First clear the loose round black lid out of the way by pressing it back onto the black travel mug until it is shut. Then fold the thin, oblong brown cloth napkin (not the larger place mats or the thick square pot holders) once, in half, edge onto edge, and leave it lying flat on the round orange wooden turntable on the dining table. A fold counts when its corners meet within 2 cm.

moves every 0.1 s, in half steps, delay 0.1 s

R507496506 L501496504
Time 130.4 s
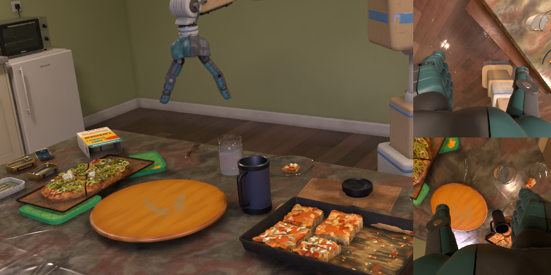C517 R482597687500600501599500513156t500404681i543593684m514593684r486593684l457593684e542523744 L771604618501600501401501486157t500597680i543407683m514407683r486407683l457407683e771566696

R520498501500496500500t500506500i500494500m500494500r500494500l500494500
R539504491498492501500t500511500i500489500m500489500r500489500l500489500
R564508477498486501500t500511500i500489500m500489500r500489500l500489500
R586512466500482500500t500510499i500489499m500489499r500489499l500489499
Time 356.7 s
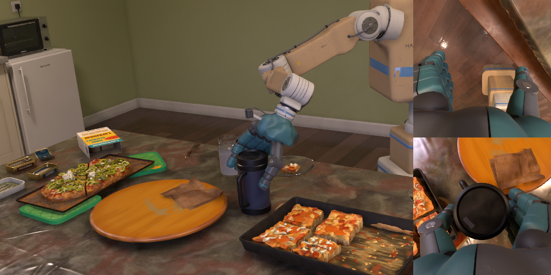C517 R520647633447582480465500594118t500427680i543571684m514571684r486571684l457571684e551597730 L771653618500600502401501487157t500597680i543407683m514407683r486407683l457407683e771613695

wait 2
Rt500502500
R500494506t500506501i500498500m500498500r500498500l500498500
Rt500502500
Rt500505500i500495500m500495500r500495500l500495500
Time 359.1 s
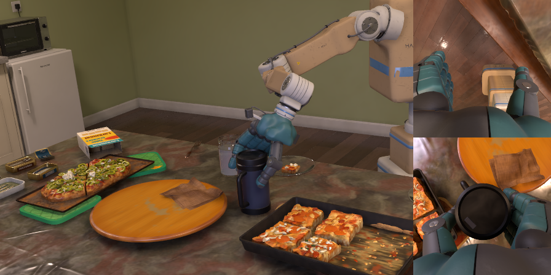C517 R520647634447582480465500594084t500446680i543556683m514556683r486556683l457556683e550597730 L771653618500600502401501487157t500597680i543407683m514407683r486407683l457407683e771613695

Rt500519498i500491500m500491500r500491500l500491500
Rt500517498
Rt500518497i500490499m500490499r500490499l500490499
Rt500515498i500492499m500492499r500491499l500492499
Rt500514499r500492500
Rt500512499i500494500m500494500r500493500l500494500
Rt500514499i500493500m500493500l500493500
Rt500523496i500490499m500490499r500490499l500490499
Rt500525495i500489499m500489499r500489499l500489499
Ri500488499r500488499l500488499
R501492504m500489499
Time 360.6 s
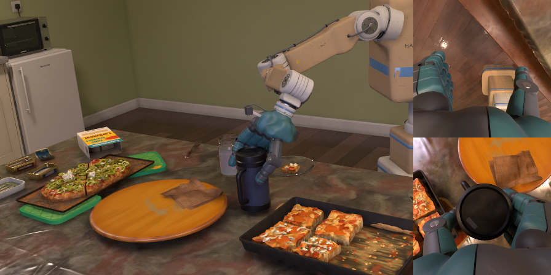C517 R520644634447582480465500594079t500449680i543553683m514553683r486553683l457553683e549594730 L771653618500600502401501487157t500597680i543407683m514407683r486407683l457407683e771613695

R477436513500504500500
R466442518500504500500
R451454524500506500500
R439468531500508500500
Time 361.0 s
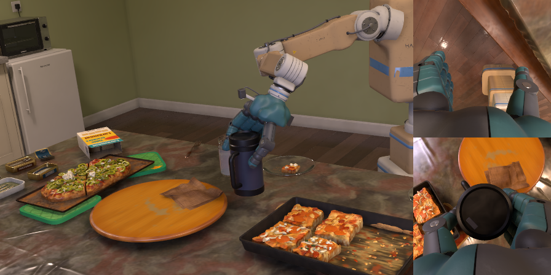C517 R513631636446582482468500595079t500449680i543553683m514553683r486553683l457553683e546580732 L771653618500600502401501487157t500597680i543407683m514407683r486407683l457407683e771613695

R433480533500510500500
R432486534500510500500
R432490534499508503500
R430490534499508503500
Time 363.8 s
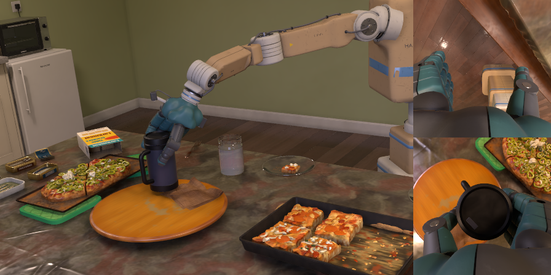C517 R452636663444582488478500598079t500449680i543553683m514553683r486553683l457553683e545577734 L771653618500600502401501486157t500597680i543407683m514407683r486407683l457407683e772613695

hold
hold
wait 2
R507492508
hold
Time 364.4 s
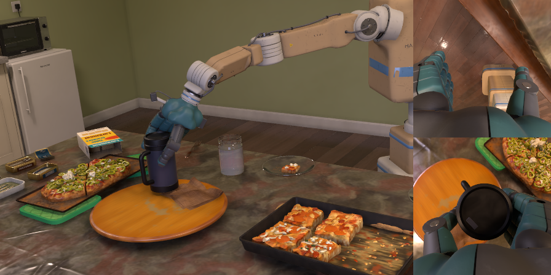C517 R452636663444582488478500598079t500449680i543553683m514553683r486553683l457553683e544576735 L771653618501600502401501487157t500597680i543407683m514407683r486407683l457407683e772613695

hold
hold
hold
R504496505
R504498505
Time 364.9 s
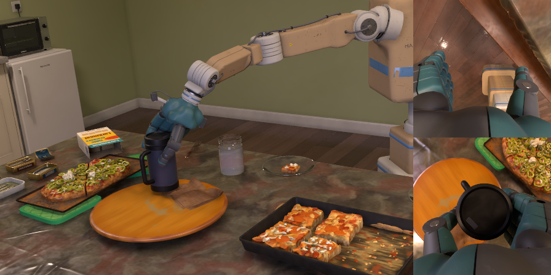C517 R453636663444582488478500598079t500449680i543553683m514553683r486553683l457553683e544576735 L771653618500600502401501487157t500597680i543407683m514407683r486407683l457407683e772613695

R507500506
R505500507
R504500505
R504500505
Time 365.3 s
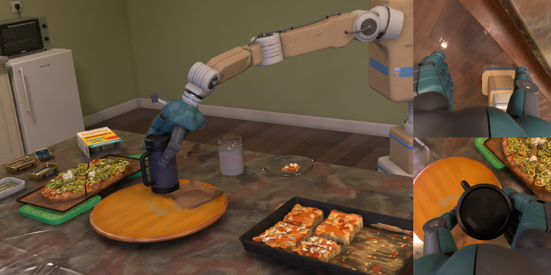C517 R453638663444582488478500598079t500449680i543553683m514553683r486553683l457553683e545577734 L771653618500600502401501487157t500597680i543407683m514407683r486407683l457407683e772613695

R506494504
hold
hold
hold
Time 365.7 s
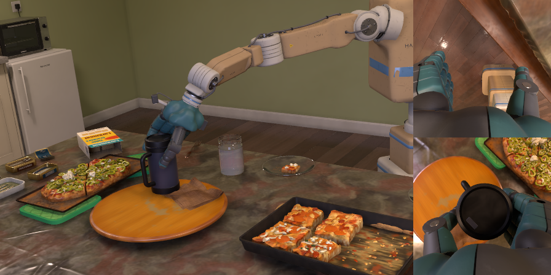C517 R453638663444582488478500598079t500449680i543553683m514553683r486553683l457553683e545578734 L771653618500600502401501487157t500597680i543407683m514407683r486407683l457407683e771613695

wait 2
Rt500523496i500489499r500489499l500489499
R502496506t500511499i500495500m500495500r500495500l500495500
Rt500499500i500501500m500501500r500501500l500501500
hold
Rt500499500i500502500m500502500r500502500l500502500
Rt500498500i500502500m500502500r500502500l500502500
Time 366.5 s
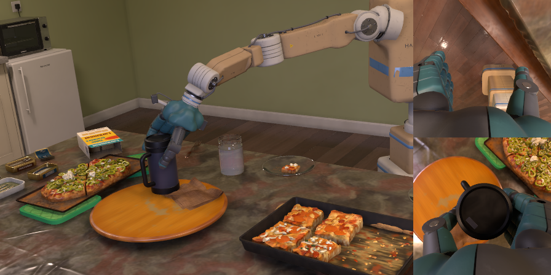C517 R453638663444582488478500598084t500446680i543556683m514556683r486556683l457556683e545578734 L771653618500600502401501487157t500597680i543407683m514407683r486407683l457407683e771613695

Rt500497500i500503500m500503500r500503500l500503500
Rt500488500i500508500m500508500r500510500l500508500
Rt500481500i500513500m500513500r500516500l500513500
Ri500513500m500513500l500513500
R505492507t500488500i500507500m500507500r500508500l500507500
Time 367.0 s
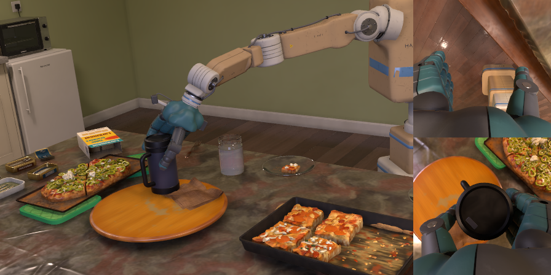C517 R453638663444582488478500598108t500433680i543567684m514567684r486567684l457567684e545578734 L771653618500600502401501487157t500597680i543407683m514407683r486407683l457407683e771613695

Rr500502500
hold
hold
R506496504
R517498506
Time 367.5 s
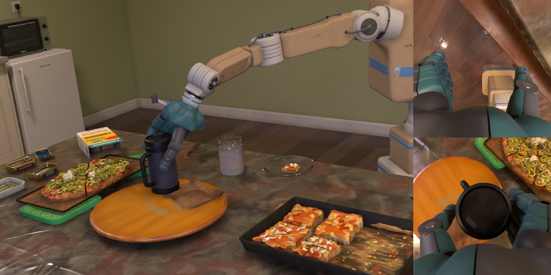C517 R453638663444582488478500598116t500428680i543570684m514570684r486570684l457570684e545578735 L771653618500600502401501487157t500597680i543407683m514407683r486407683l457407683e771613695

R532500511
R540500514
R547502516499500498500
R555506515
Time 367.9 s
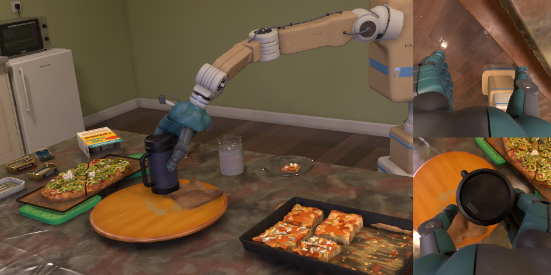C517 R461640664444582488478500598116t500428680i543570684m514570684r486570684l457570684e543572742 L771653618500600502401501486157t500597680i543407683m514407683r486407683l457407683e772613695

R560506515
R563504514497502499500
R564502509497504499500t500502500i500498500m500498500r500498500l500498500
R561502506495506498500t500503500i500499500m500499500r500499500l500499500
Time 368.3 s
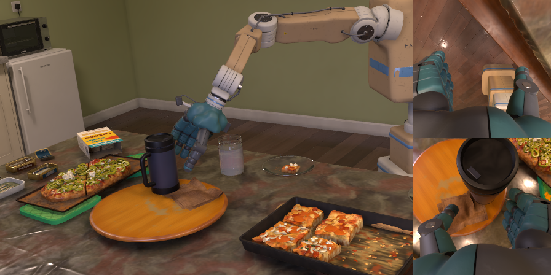C517 R474643666444582487480501598116t500428680i543569684m514569684r486569684l457569684e543559746 L771653618500600502401501487157t500597680i543407683m514407683r486407683l457407683e771613695

R552500501492508497500t500508501i500497500m500497500r500497500l500497500
R533496498490512495500t500504500i500496500m500496500r500496500l500496500
R518492491486514497500t500505500i500498500m500498500r500498500l500498500
R511494489483516496500t500512500i500494500m500494500r500494500l500494500
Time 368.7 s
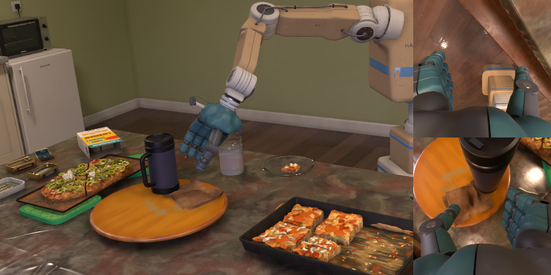C517 R481644664444582486487508599108t500432681i543567684m514567684r486567684l457567684e543555746 L771653618500600502401501487157t500597680i543407683m514407683r486407683l457407683e771613695

R508492488483516496500t500504500i500496500m500496500r500496500l500496500
R507492491484516498500t500504500i500495500m500495500r500495500l500495500
R506492489485516500500t500503500i500495500m500495500r500495500l500495500
R508494488484516498500i500495500m500495500r500495500l500495500
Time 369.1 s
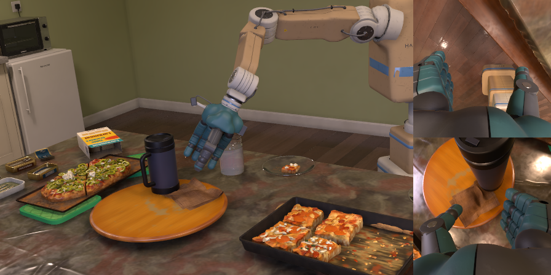C517 R482643659444581483501521598098t500438680i543561684m514561684r486561684l457561684e542560746 L771653618500600502401501487157t500597680i543407683m514407683r486407683l457407683e771613695

R506494489484516498500t500505500i500495500m500495500r500495500l500495500
R506494487484516498500t500505500i500495500m500495500r500495500l500495500
R506492487484516498500t500505500i500495500m500495500r500495500l500495500
R506492487484516498500t500505500i500495500m500495500r500495500l500495500
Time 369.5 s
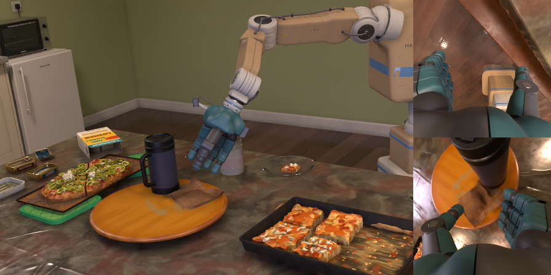C517 R483643655444580481514532594088t500442680i543556684m514556684r486556684l457556684e542565746 L771653618500600502401501487157t500597680i543407683m514407683r486407683l457407683e771613695

R506492487485516500500t500505500i500495500m500495500r500495500l500495500
R507494486485516500500t500505500i500495500m500495500r500495500l500495500
R506496487484516498500t500505500i500495500m500495500r500495500l500495500
R504496488484516498500t500505500i500495500m500495500r500495500l500495500
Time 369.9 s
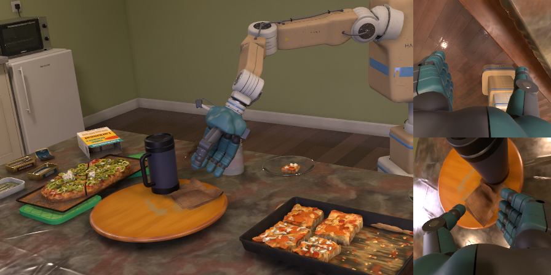C517 R484643651442579479526543587078t500447680i543550684m514550684r486550684l457550684e542571745 L771653618500600502401501487157t500597680i543407683m514407683r486407683l457407683e771613695

R501496487482516498500t500505500i500495500m500495500r500495500l500495500
R499496486482516498500t500505500i500495500m500495500r500495500l500495500
R495498487484516498500t500505500i500495500m500495500r500495500l500495500
R490500487485516500500t500505500i500495500m500495500r500495500l500495500
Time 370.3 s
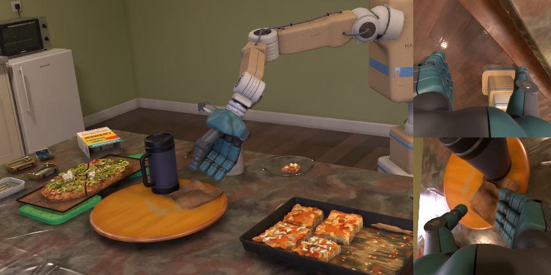C517 R483644647441577476537552577068t500451681i543545684m514545684r486545684l457545684e543576743 L771653618500600502401501487157t500597680i543407683m514407683r486407683l457407683e771613695

R484504487485516500500t500505500i500495500m500495500r500495500l500495500
R482506488484516498500t500505500i500495500m500495500r500495500l500495500
R480506487484516498500t500505500i500495500m500495500r500495500l500495500
R480504487485516500500t500505500i500495500m500495500r500495500l500495500
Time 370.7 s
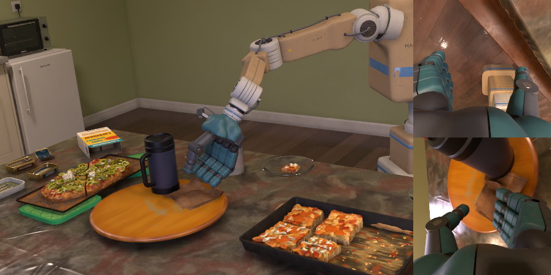C517 R479646643439576475547559565058t500456681i543540684m514540684r486540684l457540684e545584739 L771653618500600502401501487157t500597680i543407683m514407683r486407683l457407683e771613695

R481504486483516500500t500505500i500495500m500495500r500495500l500495500
R481504486482516498500t500505500i500495500m500495500r500495500l500495500
R480504487484516498500t500506500i500495500m500495500r500495500l500495500
R480504487485516500500t500506500i500495500m500495500r500495500l500495500
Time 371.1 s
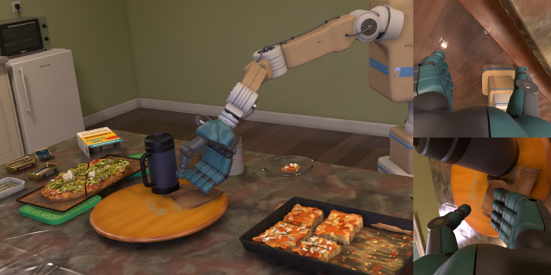C517 R474648640438574474556565551048t500460681i543534684m514534684r486534684l457534684e547590734 L771653618500600502401501487157t500597680i543407683m514407683r486407683l457407683e771613695

R481506486485516500500t500506500i500495500m500495500r500495500l500495500
R480504487485516500500t500506500i500495500m500495500r500495500l500495500
R482504488485516500500t500506500i500495500m500495500r500495500l500495500
R485502489485514500500t500506500i500495500m500495500r500495500l500495500
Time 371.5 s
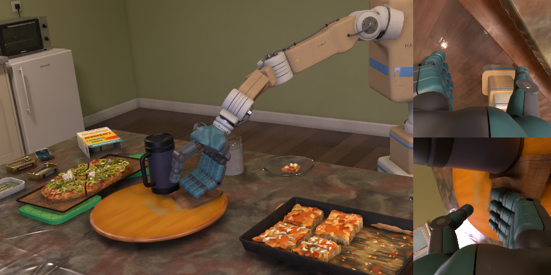C517 R469650636435572474562569536036t500466681i543528684m514528684r486528684l457528684e550595727 L771653618501600502401501487157t500597680i543407683m514407683r486407683l457407683e771613695

R488500492487510501500t500506500i500495500m500495500r500495500l500495500
R490498495492510501500t500506500i500495500m500495500r500495500l500495500
R492498497494508500500t500506500i500496500m500496500r500496500l500496500
R497498499496504500500t500506498i500498499m500498499r500498499l500498499
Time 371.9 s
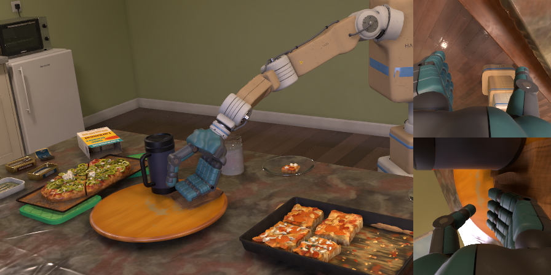C517 R466651633434570474565571527025t500472681i543523684m514523684r486523684l457523684e553596722 L771653618501600502401501487157t500597680i543407683m514407683r486407683l457407683e771613695

Rt500510497i500496499m500496499r500496499l500496499
R502494506t500502500i500499500m500499500r500499500l500499500
Rt500504499i500498500m500498500r500498500l500498500
Rt500498502i500501501m500501501r500501501l500501501
Rt500498501
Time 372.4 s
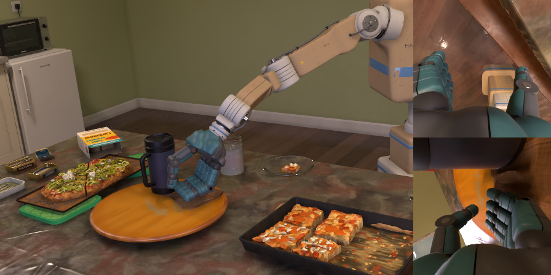C517 R466651633434570473565571526019t500477680i543521684m514521684r486521684l457521684e553596722 L771653618500600502401501487157t500597680i543407683m514407683r486407683l457407683e771613695

hold
R501494504
hold
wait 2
R504504505498500501500
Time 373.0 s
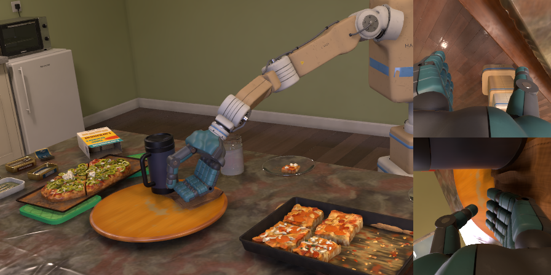C517 R465651633434570473565571526019t500476680i543521684m514521684r486521684l457521684e553596722 L771653618500600502401501487157t500597680i543407683m514407683r486407683l457407683e771613695

R507512506
R507516506
R504512505
R502508506
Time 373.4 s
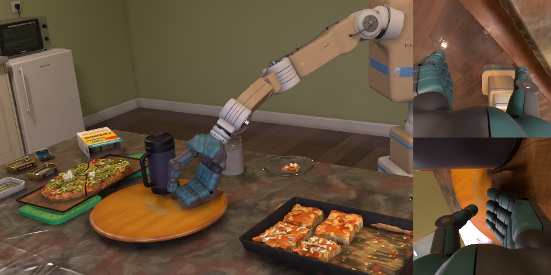C517 R466655633434570473565572526019t500476680i543521684m514521684r486521684l457521684e554599722 L771653618500600502401501487157t500597680i543407683m514407683r486407683l457407683e771613695

R501502504
R503498503
R504496505
hold
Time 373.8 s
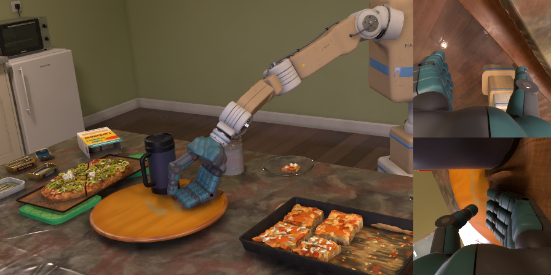C517 R466657633434570473565572526019t500476680i543521684m514521684r486521684l457521684e554599722 L771653618500600502401501487157t500597680i543407683m514407683r486407683l457407683e771613695

hold
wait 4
R501496504
hold
R503498503
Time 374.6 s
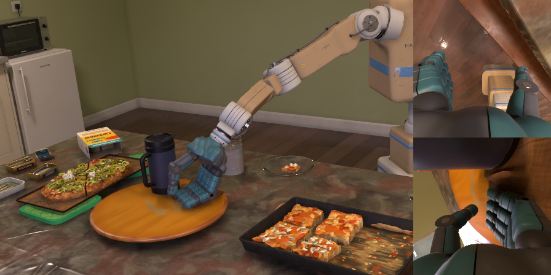C517 R466657633434570473565572525019t500476680i543521684m514521684r486521684l457521684e554599721 L771653618500600502401501487157t500597680i543407683m514407683r486407683l457407683e771613695

hold
R504496505
R504496505
hold
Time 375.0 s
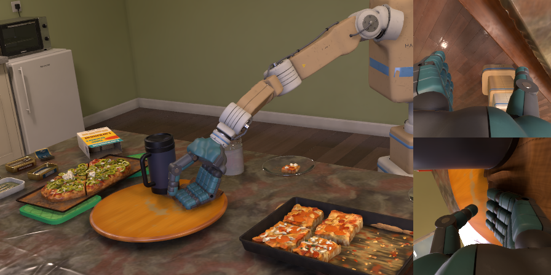C517 R466657633434570473565572526019t500476680i543521684m514521684r486521684l457521684e554600721 L771653618500600502401501487157t500597680i543407683m514407683r486407683l457407683e771613695

R502498506
hold
R504494505
hold
hold
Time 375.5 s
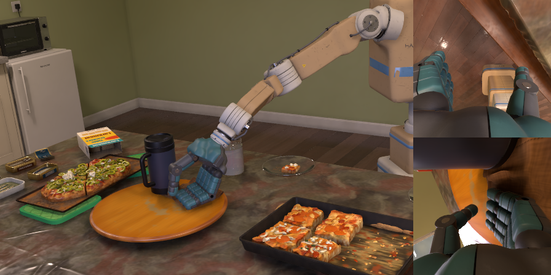C517 R466657633434570473565572526019t500476680i543521684m514521684r486521684l457521684e554600721 L771653618500600502401501487157t500597680i543407683m514407683r486407683l457407683e771613695

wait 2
Ri500501499
hold
R503496503498498501500
R506496500498496501500
R508494499500494500500
R509494501500492500500
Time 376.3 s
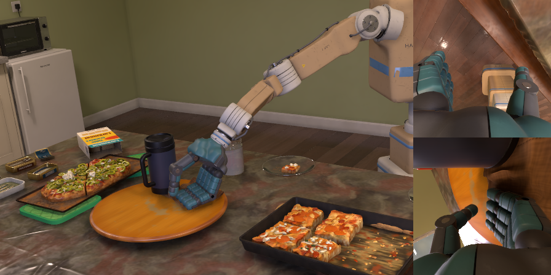C517 R467657633434570471564572527019t500476680i543521684m514521684r486521684l457521684e554600722 L771653618500600502401501487157t500597680i543407683m514407683r486407683l457407683e771613695

R509494501498492501500
R507494502498492501500
R506494500500492500500
R508494499500492500500
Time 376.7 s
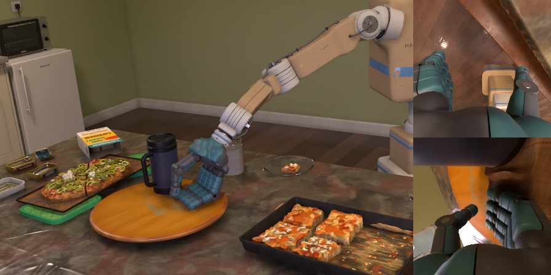C517 R468657632436569467562572531019t500476680i543521684m514521684r486521684l457521684e553599725 L771653618500600502401501487157t500597680i543407683m514407683r486407683l457407683e771613695

R508494499500492500500
R509494501500492500500
R509494501498494501500
R509494501498494501500
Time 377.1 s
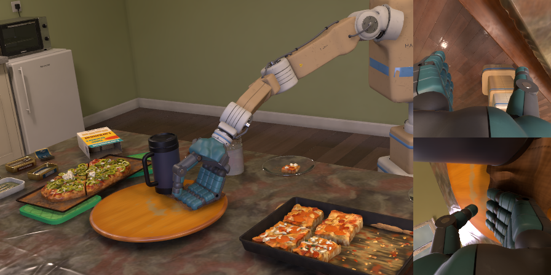C517 R469657631438569464560572535019t500476680i543521684m514521684r486521684l457521684e552599727 L771653618500600502401501487157t500597680i543407683m514407683r486407683l457407683e771613695

R507494502500494500500
hold
R501496504i500501500
Ri500501500
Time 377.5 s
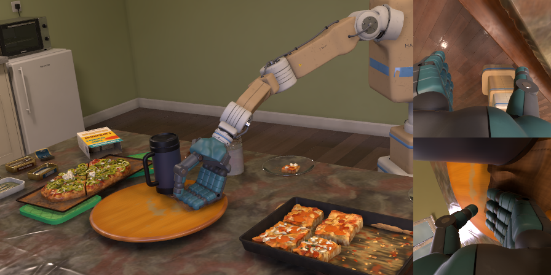C517 R470657631439569462559572536019t500476680i543521684m514521684r486521684l457521684e552599728 L771653618500600502401501487157t500597680i543407683m514407683r486407683l457407683e771613695

Ri500501500
Ri500501500
Ri500501500
R507494502i500501500
R514494499i500501500
R518496497i500500499
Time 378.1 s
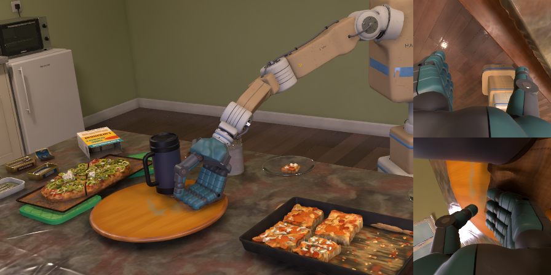C517 R471657630439569462559572536019t500476680i543521684m514521684r486521684l457521684e552599728 L771653618501600502401501487157t500597680i543407683m514407683r486407683l457407683e771613695

R517496495i500500499
R512494497i500500499
R507494502i500501500
hold
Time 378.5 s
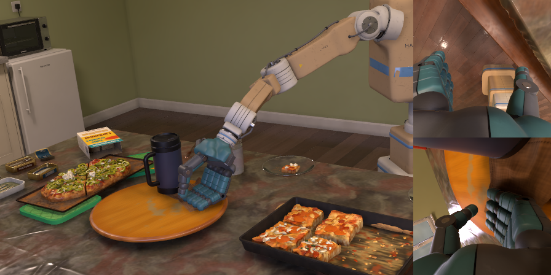C517 R473657629439569462559572536019t500476680i543521684m514521684r486521684l457521684e552600728 L771653618500600502401501487157t500597680i543407683m514407683r486407683l457407683e771613695

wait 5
R501496504
R501498504
hold
hold
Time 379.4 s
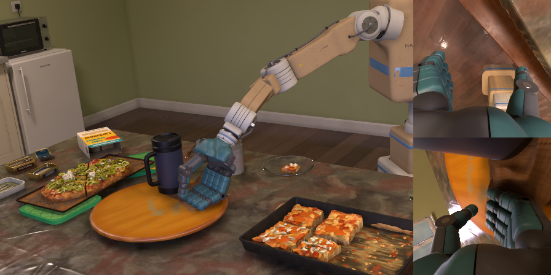C517 R473658629439569462559572536019t500476680i543521684m514521684r486521684l457521684e552600728 L771653618500600502401501487157t500597680i543407683m514407683r486407683l457407683e771613695

R501498504
R501500504
R502500506
R503498507497498499500m500501500r500501500
R502498510497494499500l500501500
R503498512500492500500i500502500
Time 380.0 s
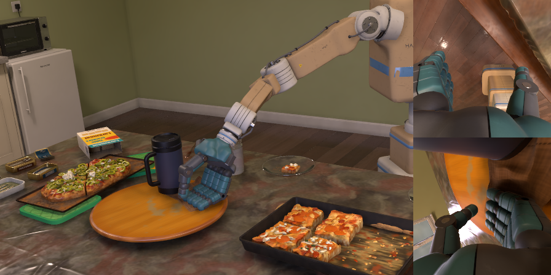C517 R473658629440569461559572537018t500476680i543520683m514520683r486520683l457520683e551599729 L771653618500600502401501487157t500597680i543407683m514407683r486407683l457407683e771613695

R503498514500490500500
R502498516500488500500m500502500
R503498518498486501500
R503498518497486499500
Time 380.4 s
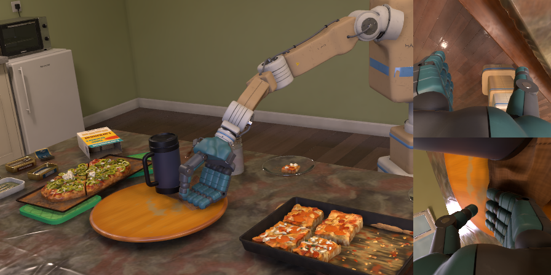C517 R474658632443569456555572542019t500476680i543520683m514520683r486520683l457520683e549597734 L771653618500600502401501487157t500597680i543407683m514407683r486407683l457407683e771613695

R502498516499486498500m500502501
R501498514500488500500i500503501m500503501
R503500512500492500500
R502500510499494498500
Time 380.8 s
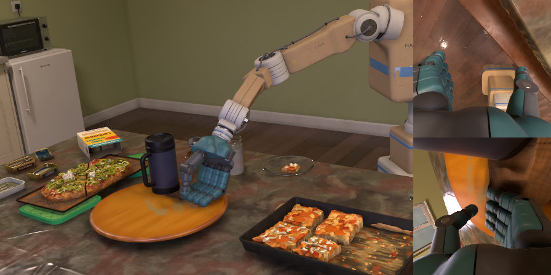C517 R474658634447569451551572547019t500476680i543520683m514520683r486520683l457520683e547595739 L771653618500600502401501486157t500597680i543407683m514407683r486407683l457407683e771613695

hold
Ri500504501
Rr500502501
Rm500504501
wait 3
Rm500504502
Ri500505502r500503502
hold
hold
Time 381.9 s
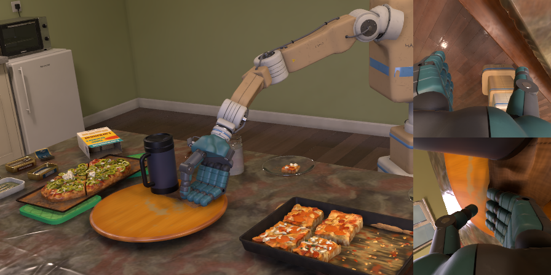C517 R474658634448570450550572548019t500476680i543521683m514521683r486521683l457521683e547594739 L771653618500600502401501487157t500597680i543407683m514407683r486407683l457407683e771613695

Rm500504501
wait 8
Ri500504501r500502501
hold
hold
hold
hold
hold
hold
hold
Rr500503500
Ri500505500
hold
hold
Rm500504501
R502500506t500498500i500506501m500506501r500504501l500502500
R505490507i500507501r500505501
R506480509500500500500t500497500i500507501m500507501r500505501
R507470508t500496500i500509501m500508501r500506501l500503500
